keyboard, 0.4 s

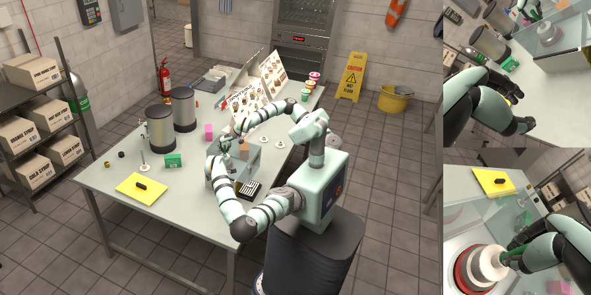R 18 1068 1349, 1 100 3, -98 0 21, 7, tips 13 30 105, 18 50 105, 3 49 106. L -45 993 1032, 0 100 0, 34 0 -94, 30, tips 12 -18 104, 18 -61 105, 3 -61 105. Base. Camera 1314, 0 61 79, 100 0 0

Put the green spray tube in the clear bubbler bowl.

R> f3 x7 L> x1
